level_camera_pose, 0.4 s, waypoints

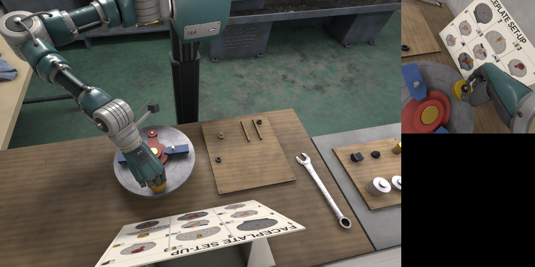R -118 626 286, -1 100 1, 69 1 -73, 14, tips 15 26 124, 15 67 126, 6 44 73, -10 39 64, -21 39 59. Base. Camera 734, 2 82 58, 100 -2 0
R470657321499600501569501427014t500500500i500500500m500500500r500500500l500500500 B500500500

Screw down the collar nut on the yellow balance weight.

R470656321499600500597501476014m500500501r500501502l500500501
